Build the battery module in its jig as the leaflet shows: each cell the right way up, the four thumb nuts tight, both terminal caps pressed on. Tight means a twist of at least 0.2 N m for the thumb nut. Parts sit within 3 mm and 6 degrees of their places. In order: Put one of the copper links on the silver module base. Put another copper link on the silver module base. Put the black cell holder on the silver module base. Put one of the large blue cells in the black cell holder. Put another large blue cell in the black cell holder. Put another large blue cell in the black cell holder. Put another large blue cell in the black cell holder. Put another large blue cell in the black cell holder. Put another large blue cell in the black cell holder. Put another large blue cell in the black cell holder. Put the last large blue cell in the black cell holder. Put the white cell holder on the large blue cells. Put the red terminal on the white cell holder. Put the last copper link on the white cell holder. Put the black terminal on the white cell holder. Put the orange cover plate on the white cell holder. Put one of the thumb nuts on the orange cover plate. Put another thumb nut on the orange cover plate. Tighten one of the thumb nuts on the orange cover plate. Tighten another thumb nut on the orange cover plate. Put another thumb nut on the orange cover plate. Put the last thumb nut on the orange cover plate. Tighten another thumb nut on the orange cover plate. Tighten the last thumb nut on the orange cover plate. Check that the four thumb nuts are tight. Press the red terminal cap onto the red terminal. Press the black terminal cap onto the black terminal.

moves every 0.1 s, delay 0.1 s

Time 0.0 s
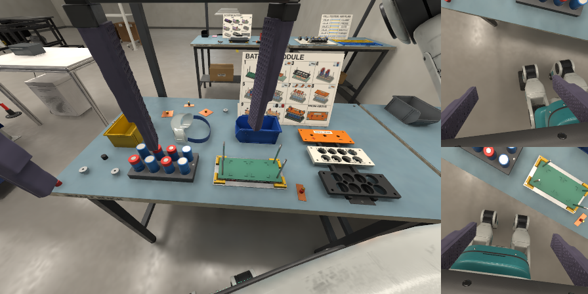C545 R496528286504600496594498534128e561494305 L430541269499600500595500531128e393476200

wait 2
L498499499500499500500
L494498499501498499500
L490498498502497499500
L487498496502495499500e496506486
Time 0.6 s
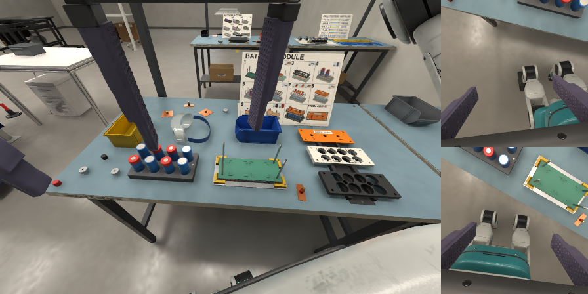C545 R496528286504600496594498534128e561494305 L428540268500600502594499533128e392477199

L485497495503494498500e496507482
L483496494504493497500e493511480
L480497493504492497500e491515479
L479499492503492496500e490518478
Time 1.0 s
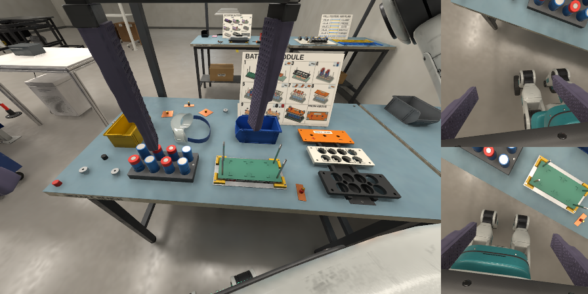C545 R496528286504600496594498534128e561494305 L421539266504600507591494542128e389481191

L479501491503492495500e489521478
L480502490504492494500e488525478
L481505490504493494500e487529479
L483508491503494493500e487532483
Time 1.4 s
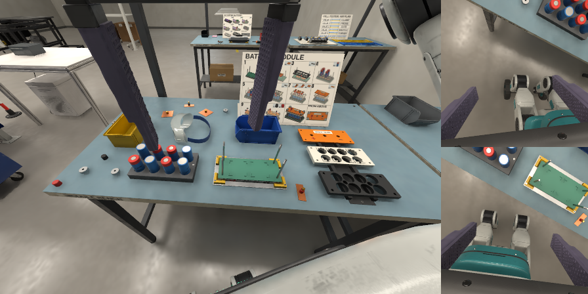C545 R496528286504600496594498534128e561494305 L412539262510599513585485551128e384491181

L487510492503495492500e487534487
L491513494502497491500e487536491
L495515497502499492500
L499516500501501492500
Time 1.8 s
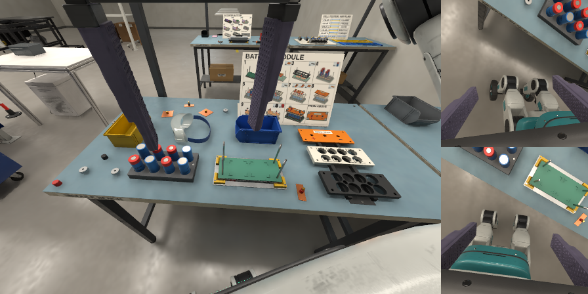C545 R496528286504600496594498534128e561494305 L406543259522596519578471556128e377507175

L503516502501503492500e487536509
L507516505500505493500e486536517
L511516508500507495500e486533524
L515515510500508497500
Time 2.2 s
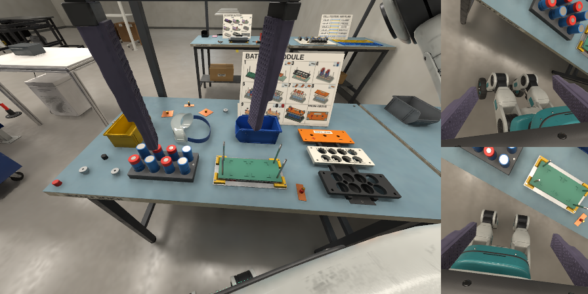C545 R496528286504600496594498534128e561494305 L408550260535592520576460552128e372523179

L518513511499510499500e490525533
Re500498500 L519511511499511500500e492519538
Re500500499 L519509512499512502500e495511538
Re501501499 L519506511499512505500e497505539
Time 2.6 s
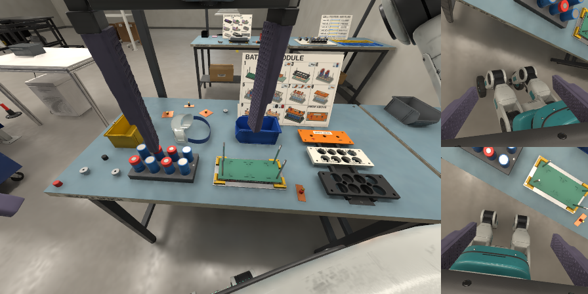C545 R496529286504600497594498534128e561494305 L417557266540591512583459538128e367534193

L518505510499511506500e498500538
L517504510500511507500e500496536
Re500500500 L515503508500511509500e502490534
L512502507500510510500e504487530
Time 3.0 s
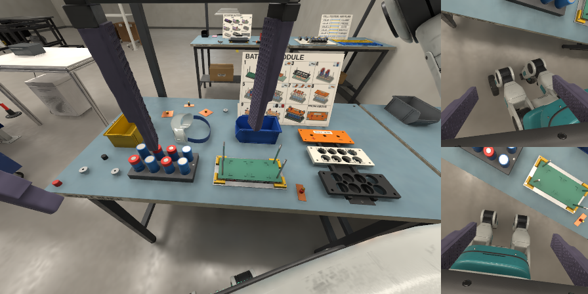C545 R496528286504600497594498534128e561494305 L426559270531595504592469523128e367535210

L510501507500509510500e506485529
L508500506500507510500e506483524
L506500505500506510500e507482521
L504500504500506509500e507484518
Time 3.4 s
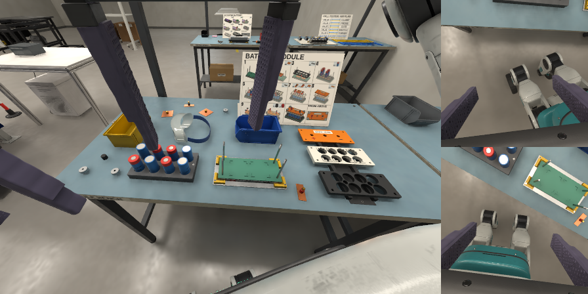C545 R496528286504600496594498534128e561494305 L430559273516599501598484511128e369528223

L502499503500505508500e507486515
L501499503501503508500
L501499502501502506500e505489508
L501499502500502504500
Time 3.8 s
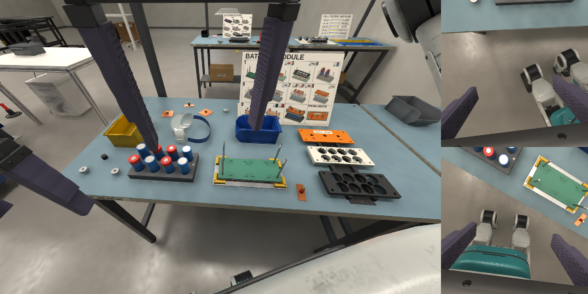C545 R496528286504600496594498534128e561494305 L431559274503600501600497505128e372522230

L500499501500501503500
hold
hold
hold
B503500494
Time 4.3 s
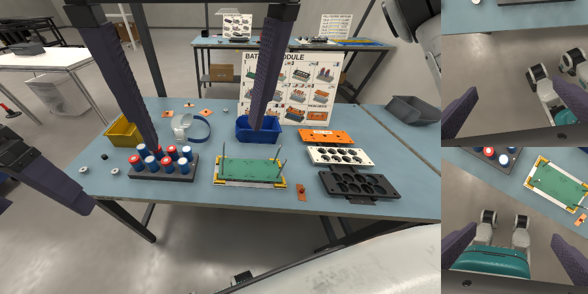C545 R496528286504600496594498534128e561494305 L431559274499600500600501504128e373519232

B509500479
L501500502 B517499461
R501501502 L501500503500501500500 B522499449
B524499447
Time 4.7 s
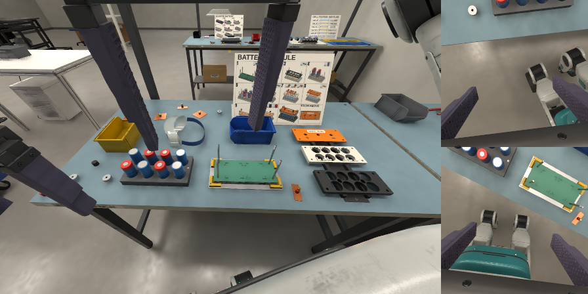C545 R496528286504600497594497534128e561494306 L431559275499600501600501504128e373519233

B520499455
B513500471
L500500498 B505500486
R499499498 B502500485
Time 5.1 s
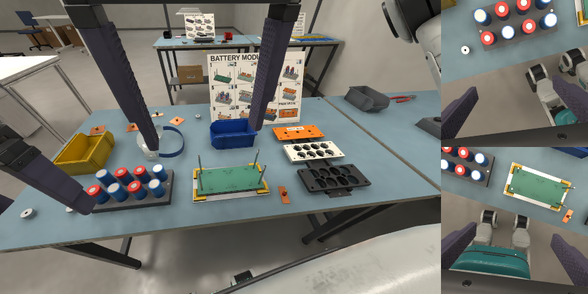C545 R497529286504600496594498534128e562494305 L431559275499600501600501503128e373519233

B505500471
R501500501 B509500457
B510499454
B508499462
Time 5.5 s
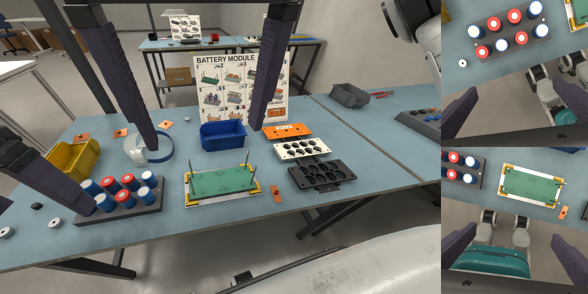C545 R497528286504600497594498534128e561494305 L431559275499600501600501503128e373519232

B504500479
hold
hold
hold
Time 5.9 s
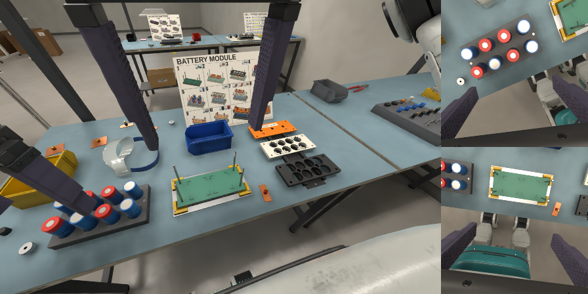C545 R497528286504600496594498534128e561494305 L431559274499600501600501503128e373519232

L500500500
hold
hold
hold
R508502505e512498498 L495503508501498501495e500498498
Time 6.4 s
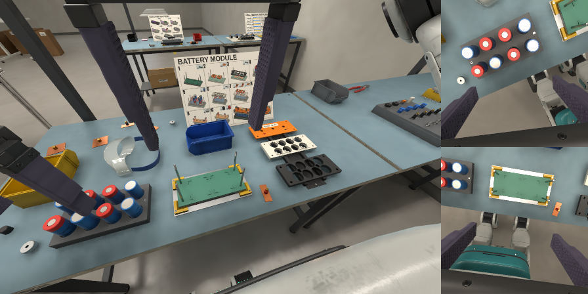C545 R497528286504600496594498534128e561494305 L431559274499600501600501503128e373519232

R518504511e525497496 L488507519502496501484e499495496
R528507517e538496493 L481508532503494502500e500492496
R535510521e547495488 L475508542504492502474e502495502
R539511524e549497483 L473509545504491503500e502502507
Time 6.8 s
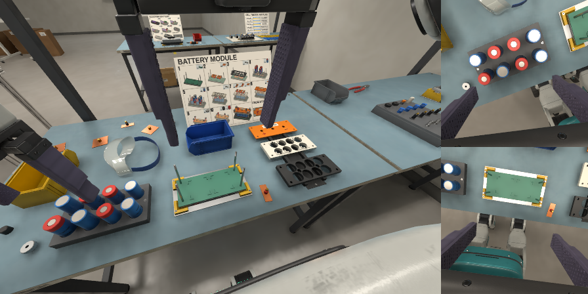C545 R502530289504600497594498534128e572493303 L427561280498600502600502507128e373517231

R541510525e547500482 L472512544505491503477e503505509
R541511525e542509487 L472513544505491503500
R541513525e537517491 L473513544506491503489
R542513524e535515487 L473513545506491502500
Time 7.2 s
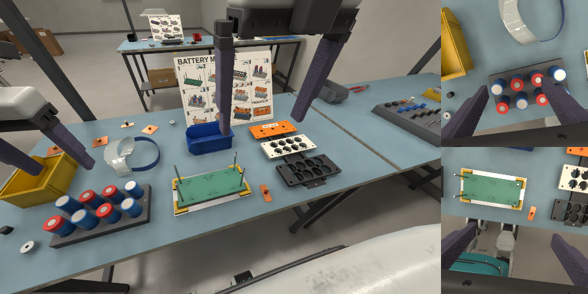C545 R521535301503600496594498534128e592494297 L413566302493599508597505522091e374519235

R542510523e532514485 L471512546506491502489
R542509523e528518488 L471512546506491503500
R542510525e525521490 L472513546506492503490
R542511526e523520489 L473512546506492502500
